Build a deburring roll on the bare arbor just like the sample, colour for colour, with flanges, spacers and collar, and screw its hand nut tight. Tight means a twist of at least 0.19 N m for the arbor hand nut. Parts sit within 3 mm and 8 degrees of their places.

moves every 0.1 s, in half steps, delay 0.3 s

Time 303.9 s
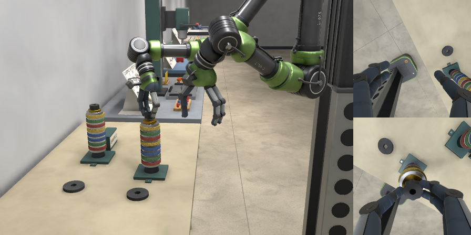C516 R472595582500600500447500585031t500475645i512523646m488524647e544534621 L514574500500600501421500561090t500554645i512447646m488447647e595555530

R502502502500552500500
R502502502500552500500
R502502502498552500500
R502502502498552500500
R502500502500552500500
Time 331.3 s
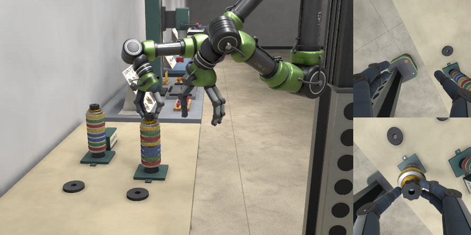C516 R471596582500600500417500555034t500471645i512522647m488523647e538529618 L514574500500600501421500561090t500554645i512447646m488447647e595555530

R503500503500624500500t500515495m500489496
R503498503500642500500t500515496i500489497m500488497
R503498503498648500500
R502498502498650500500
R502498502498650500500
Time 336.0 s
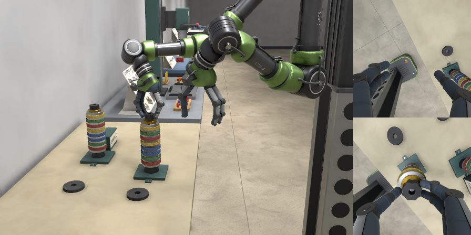C516 R471596582500600500416500555036t500471645i512524646m488523647e538528618 L514574500500600501421500561090t500554645i512447646m488447647e595555530

R502500502500592500500t500509498i500493498m500492498
R502498502500624500500t500510497i500492498m500491497
R502498502500640500500t500511497m500490497
R502498502498648500500t500512497i500492498m500489497
R502498502498650500500t500514497i500491498m500488497
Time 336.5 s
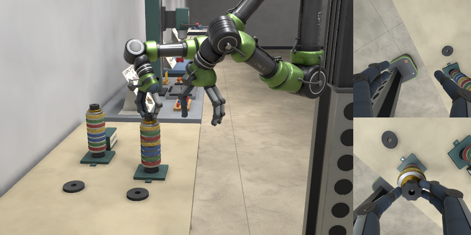C516 R471596582500600500433500574033t500472645i512522646m488522646e542532620 L514574500500600501421500561090t500554645i512447646m488447647e595555530

R504498501498650502500
R504498499498650502500t500514496
R502500500498632502500
R502500500498604502500
R502498500498568502500t500506498i500495498m500494498
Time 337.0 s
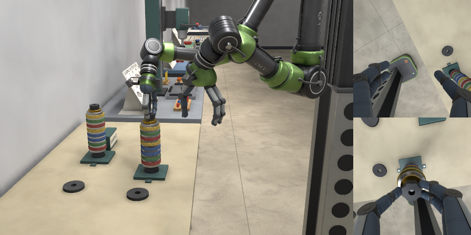C516 R471596582501600501527499596032t500473645i512522646m488522646e558543625 L514574500500600501421500561090t500554645i512447646m488447647e595555530

R502498500498538502500t500499500i500499500m500499500
Rt500498500i500501500m500501500
Rt500497500i500502500m500502500
Rt500496500i500504500m500503500
R502500500t500494501i500509500m500509500
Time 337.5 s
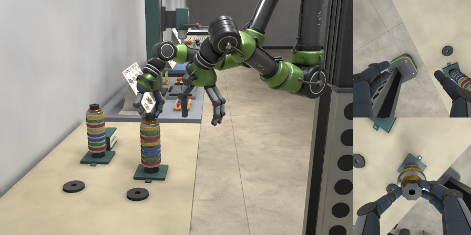C516 R471596582501600500581500558033t500473645i512522646m488523647e566547624 L514574501500600501421500561090t500554645i512447646m488447647e594555530

Rt500496501i500510500m500510500
Ri500507500m500507499
Ri500502500m500502499
hold
R502498502500490500500
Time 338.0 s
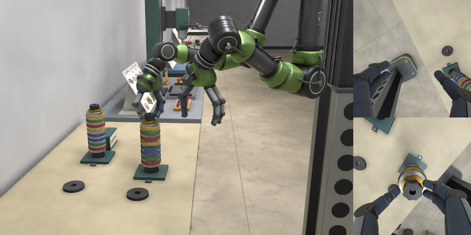C516 R471596582500600500583500556047t500467645i512531646m488531647e566547624 L514574500500600501421500561090t500554645i512447646m488447647e594555530

R502498502500476500500
R503498503500444500500
R503498503500408500500
R501498504500378500500
R500498500498360500500
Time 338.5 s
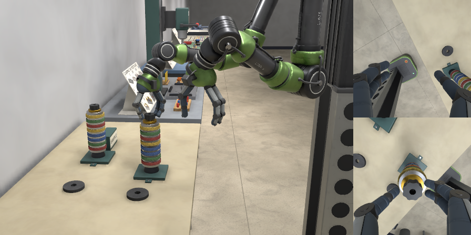C516 R471596582500600500578500562050t500466646i512533646m488533646e566547624 L514574500500600501421500561090t500554645i512447646m488447647e595555530

R500496500496352501500
R500496498496350501500
R500496500496350501500
R502496500496350499500
R504496499498366498500
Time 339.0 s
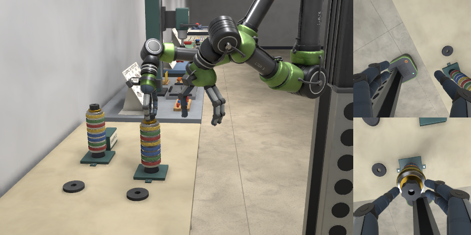C516 R471597582500600501504499600050t500466646i512533646m488533646e556543625 L514574501500600501421500561090t500554645i512447646m488447647e595555530

R504494499498394498500
R504494499500430498500
R504496501500462498500
hold
hold
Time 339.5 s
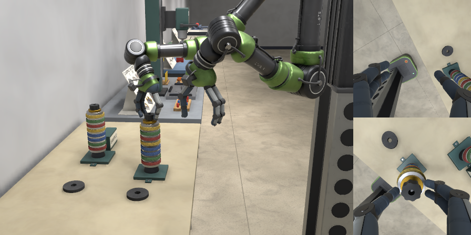C516 R471597582499600499423500564050t500466646i512533646m488533646e541531620 L514574500500600501421500561090t500554645i512447646m488447647e595555530

hold
hold
Rt500504500i500496500m500496500
Rt500505500i500495500
Rt500505500m500496500
Rt500505500i500495500m500496500
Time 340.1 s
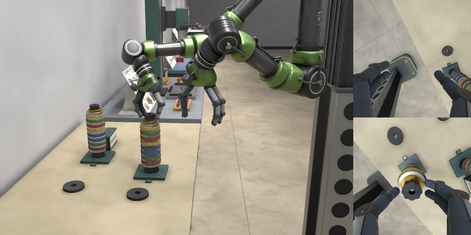C516 R471596582500600499416501555050t500466646i512533646m488533646e538528618 L514574500500600501421500561090t500554645i512447646m488447647e595555530

Rt500505500i500495500m500496500
Rt500505500i500495500m500496500
Rt500500499i500495500m500496500
Rt500499499i500495500m500496500
R500498502500504500500i500501500m500496500
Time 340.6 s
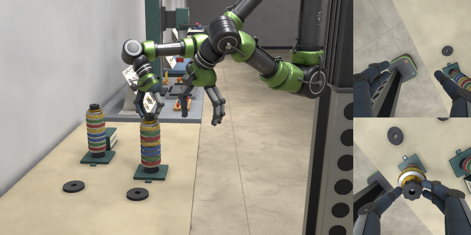C516 R471596582500600499416501555036t500473646i512525646m488527646e538528618 L514574500500600501421500561090t500554645i512447646m488447647e595555530

R502498502500516500500t500504499i500499499m500499500
R502500502500536500500t500511498i500495498m500496499
R502500502500574500500t500513497i500492498m500494498
R502500502500610500500t500510498i500494499m500495499
R503498503500634500500t500511497i500493498m500494498
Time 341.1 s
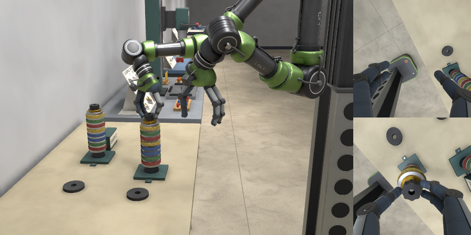C516 R471596582500600500419501559034t500472645i512523646m488524646e538529618 L514574500500600501421500561090t500554645i512447646m488447647e595555530

R503498503498646500500t500512497i500492498m500493498
R503498503498650500500t500513496i500491497m500491497
R502498502498650500500t500515495i500490497m500490497
R504498501498650500500
R502498502498646502500
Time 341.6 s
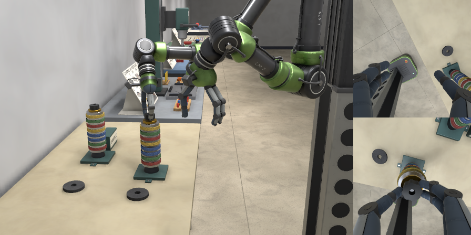C516 R471597582500600501485499599032t500474645i512522646m488523646e549538623 L514574500500600501421500561090t500554645i512447646m488447647e595555530

R502498502498620502500
R502498500499588504500t500511497i500493498m500493498
R502498500501552504500t500504499i500497499m500498499
R502498502500526502500t500499500i500501500m500501500
R502498502t500497500i500502500m500502500
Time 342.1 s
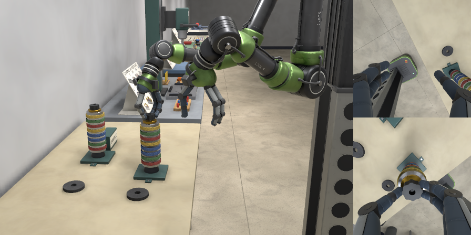C516 R471597582501600500572499569031t500474645i512522646m488523646e564546625 L514574500500600501421500561090t500554645i512447646m488447647e595555530

Rt500497500i500503500m500503500
Rt500496500i500504500m500504500
Rt500494500i500508500m500507500
hold
hold
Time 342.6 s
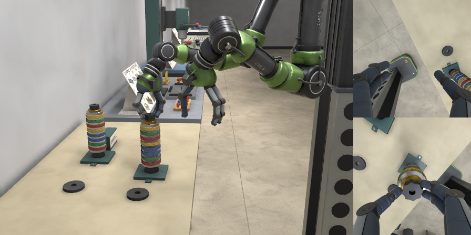C516 R471596582500600499583500556037t500471645i512525646m488526646e566547624 L514574501500600501421500561090t500554645i512447646m488447647e595555530

Rt500499501
R502498502500498500500
R502498502500484500500
R502498502500462500500i500501500
R503500503500426500500
R501500504500392500500
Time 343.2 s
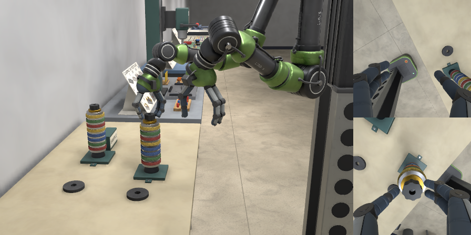C516 R471597582500600500583500556049t500466645i512532646m488532646e566547624 L514574500500600501421500561090t500554645i512447646m488447647e595555530

R500498502498366500500
R498496500496354501500
R500496500496350501500
R500496500496350501500
R502496498496350501500
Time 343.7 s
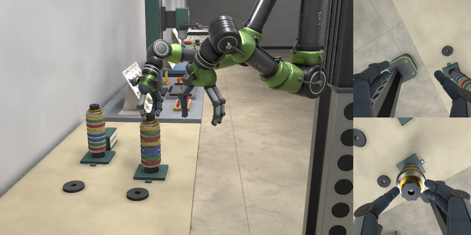C516 R472597582501600501543498590050t500466646i512533646m488533646e561545625 L514574500500600501421500561090t500554645i512447646m488447647e595555530

R502494498498356498500
R504494499498380498500
R504494499498412498500
R506496501500448498500
hold
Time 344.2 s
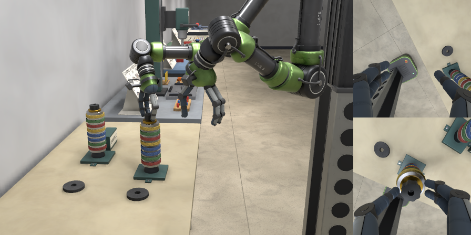C516 R471597582499600500445499583050t500466646i512533646m488533646e545535622 L514574501500600501421500561090t500554645i512447646m488447647e595555530

hold
Rt500505500i500497501m500497501
Ri500496501m500496501
Rt500505499i500495500m500496500
Rt500506500i500495500m500495500
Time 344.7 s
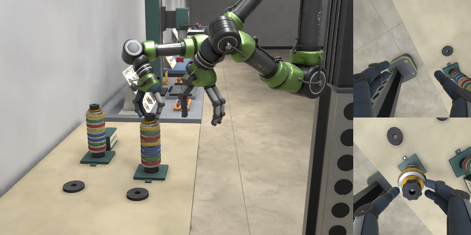C516 R471596582500600499417500555050t500466646i512533646m488533646e539529618 L514574500500600501421500561090t500554645i512447646m488447647e595555530

Rt500505500i500494500m500495500
Rt500505500i500495500m500495500
Rt500499500i500495500m500495500
Ri500495500m500495500
R500500502500502500500t500503499i500498499m500498499
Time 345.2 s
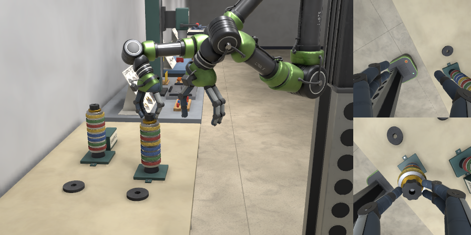C516 R472596582500600500417500555037t500473646i512527647m488527647e538529618 L514574500500600501421500561090t500554645i512447646m488447647e595555530

R502500502500516500500t500511497i500495498m500495498
R502500502500536500500t500517495i500492497m500492497
R502500502500574500500t500518494i500490497m500490497
R501500504500610500500t500516495
R501500504500634500500i500490497
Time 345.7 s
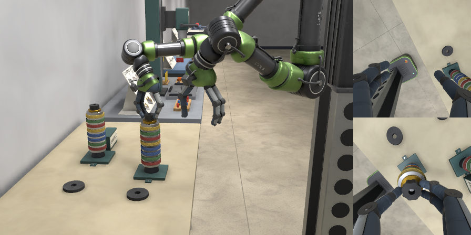C516 R471596582500600500418500557033t500473645i512523646m488523646e538529618 L514574501500600501421500561090t500554645i512447646m488447647e595555530

R501498504498646500500m500490497
R503498503498650500500
R503498503498650500500
R503498503498650502500
R502498502498646502500
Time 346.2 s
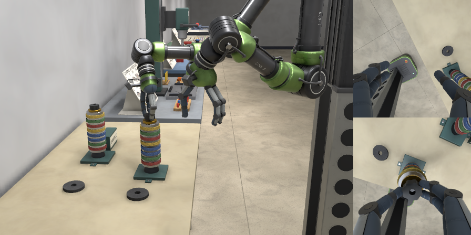C516 R471597582500600501474499597031t500475645i512523646m488523646e549538623 L514574500500600501421500561090t500554645i512447646m488447647e595555530

R502498502499622504500
R502498502499590504500t500512497i500492498m500492498
R502498502498552502500t500504499i500497499m500497499
Rt500499500i500501500m500501500
R502498502500510502500t500498500i500502500m500502500
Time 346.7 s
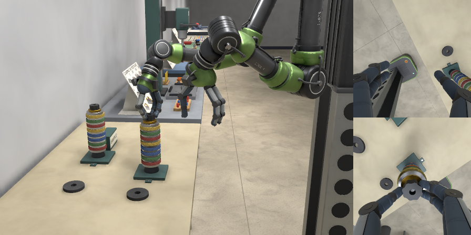C516 R471597582501600500568499574031t500475645i512522646m488523646e564546625 L514574500500600501421500561090t500554645i512447646m488447647e595555530

Rt500497500i500503500m500503500
Rt500496500i500504500m500504500
R502498502500500500500t500493500i500508500m500508500
Rt500495500
hold
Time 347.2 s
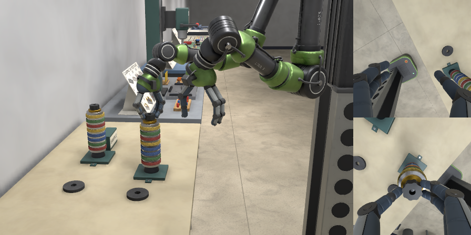C516 R471597582500600500583500556036t500472645i512525646m488525646e566547624 L514574501500600501421500561090t500554645i512447646m488447647e594555530

hold
R502500502500498500500
R502500502500484500500
R502498502500462500500
R503498503500426500500
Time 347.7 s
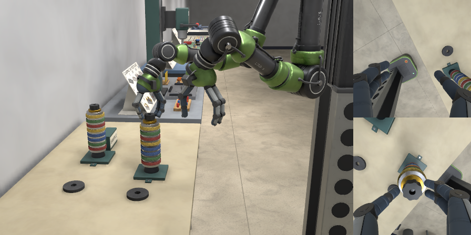C516 R471597582500600500583500556049t500466645i512532646m488533646e566547624 L514574500500600501421500561090t500554645i512447646m488447647e595555530

R503498503500392500500
R500498502498366500500
R498496500496354501500
R500496500496350501500
R500496500496350501500
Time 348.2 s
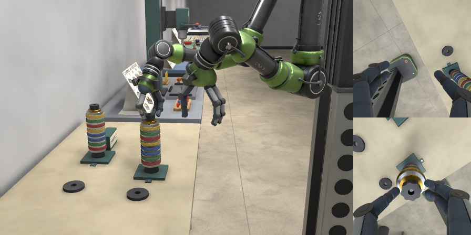C516 R472597582501600501552499585049t500466645i512533646m488533646e563546625 L514574500500600501421500561090t500554645i512447646m488447647e595555530

R502496498496350499500
R502496498498356498500
R504496499498380498500
R504496499500412498500
R504496501500448498500
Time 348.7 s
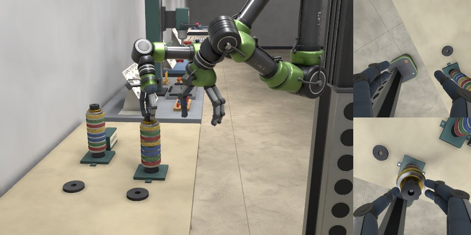C516 R471597582499600500453499588049t500466645i512533646m488533646e548537623 L514574501500600501421500561090t500554645i512447646m488447647e595555530

hold
hold
hold
hold
R502498502
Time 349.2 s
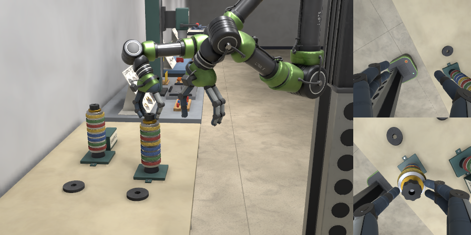C516 R471597582500600499417501555049t500466645i512533646m488533646e538529618 L514574500500600501421500561090t500554645i512447646m488447647e595555530

Rt500504500i500495500m500495500
hold
Rt500505500
Rt500504500i500495500m500495500
Rt500504500i500495500m500496500
Rt500499500m500496500
Rt500499500i500496500m500496500
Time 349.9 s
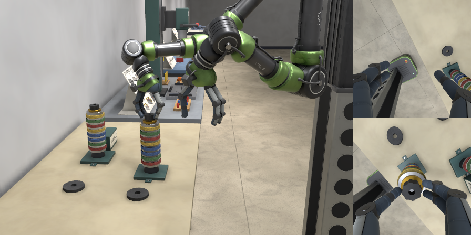C516 R471597582500600500417501555041t500471645i512528646m488528646e538528618 L514574500500600501421500561090t500554645i512447646m488447647e595555530

Ri500496500m500496500
R502498502500508500500i500495500m500496500
R502500502500524500500t500502500i500499500m500499500
R504500501500554500500t500508498i500495498m500495498
R504500501500592500500t500514496i500491497m500491497
R505500503500622500500t500515496i500490497m500489497
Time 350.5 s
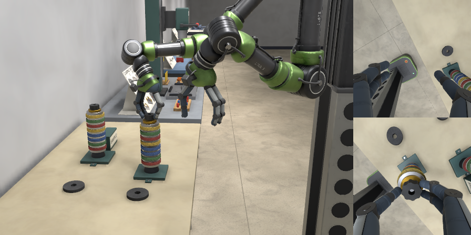C516 R471596582500600500417500556035t500470645i512523647m488523647e538528618 L514574500500600501421500561090t500554645i512447646m488447647e595555530

R505498503500640500500i500490497m500488497
R505498503498648500500t500514496
R504498501498650500500
R504498501498652500500
R504498499498650502500
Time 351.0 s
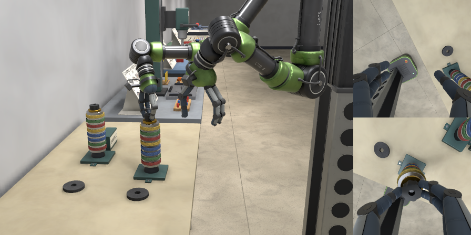C516 R471597582500600501464499593031t500473645i512521646m488522646e548537623 L514574500500600501421500561090t500554645i512447646m488447647e595555530

R504498499498634502500
R504498499499604504500
R503498497499570504500t500507499i500495499m500494499
R502498498t500499500i500499500m500499500
Rt500498500i500501500m500501500
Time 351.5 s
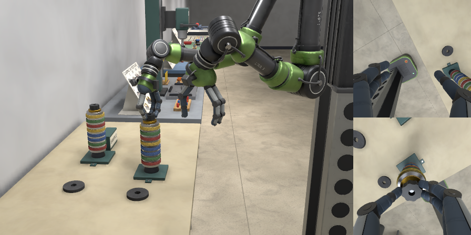C516 R471597582502600501562498579031t500473645i512521646m488522646e563546625 L514574501500600501421500561090t500554645i512447646m488447647e595555530

Rt500497500i500502500m500502500
R502500500500502500500t500497500i500504500m500503500
Rt500494500i500510500m500509500
Rt500496501i500511500
R502498502i500507500m500506500
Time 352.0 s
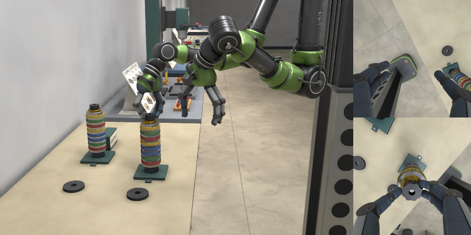C516 R471597582500600500583500557036t500471645i512523646m488525647e566547624 L514574501500600500421500561090t500554645i512447646m488447647e595555530

hold
hold
R502498502500492502500
R502498502500476502500
R502498502500446500500
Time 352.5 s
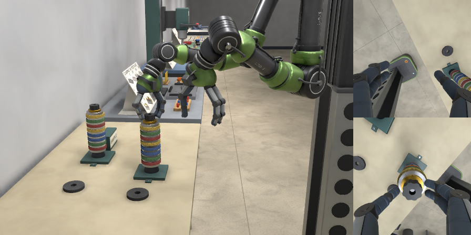C516 R471597582501600500583500556050t500466646i512533647m488533647e566547624 L514574500500600501421500561090t500554645i512447646m488447647e595555530

R502498502500408500500
R500498502500376500500
R500498502498358500500
R498498500496352501500
R500496500496350501500
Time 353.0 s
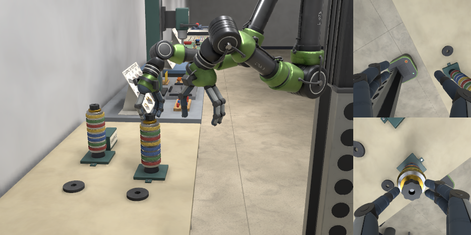C516 R472597582501600501560499580050t500466646i512533647m488533647e564546625 L514574500500600501421500561090t500554645i512447646m488447647e595555530

R500496500496350499500
R502496498498350498500
R504496499498366498500
R506496499498394498500
R506496499499430496500
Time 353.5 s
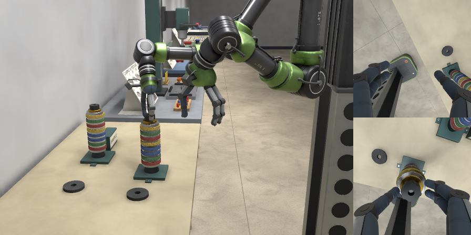C516 R471597582499600501463499593050t500466646i512533647m488533647e550539623 L514574501500600501421500561090t500554645i512447646m488447647e595555530

hold
R502496502500484498500
hold
Rt500505500i500495500m500494500
hold
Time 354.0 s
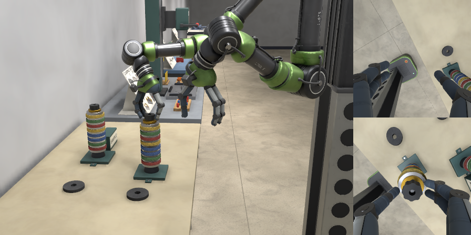C516 R471597582500600499417501556050t500466646i512533647m488533647e538529618 L514574500500600501421500561090t500554645i512447646m488447647e595555530

Rt500506500i500495500
Rt500506500i500495500m500494500
Rt500506500i500495500m500494500
Rt500501500i500495500m500494500
Ri500495500m500498499
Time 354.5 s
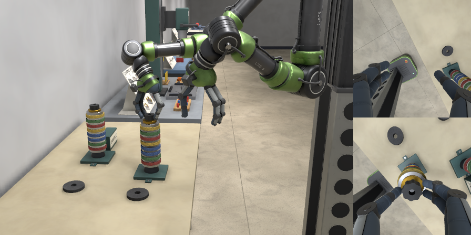C516 R471597582501600499416501555039t500472646i512528647m488528647e538528618 L514574500500600501421500561090t500554645i512447646m488447647e595555530

Ri500495500m500499499
R503500503500510500500i500495500
R502500502500524500500t500507498i500497499m500495499
R504500501500556502500t500512496i500495498m500491498
R505500503500592502500
R503500503500624500500t500512497i500493498m500491498
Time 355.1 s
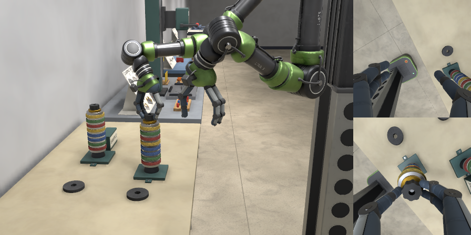C516 R471597582501600499417501556034t500472646i512522647m488524647e538528618 L514574500500600501421500561090t500554645i512447646m488447647e595555530

R503498503500640500500t500513496i500492497m500490497
R503498503498648498500t500515496i500491497m500489497
R505498503498650500500t500516495i500490497m500488497
R504498501498650500500
R504498501498650502500
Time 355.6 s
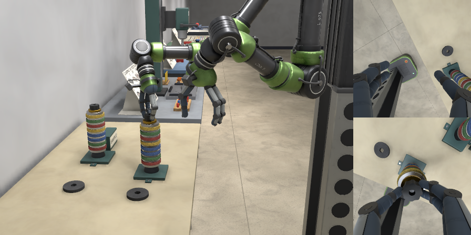C516 R471597582500600501465499594031t500474645i512522646m488523646e548537623 L514574500500600501421500561090t500554645i512447646m488447647e595555530

R504498501498634502500
R502498500498604502500
R502498500498570502500t500508498i500495499m500494498
Rt500499500i500499500m500499500
Rt500498500i500501500m500501500
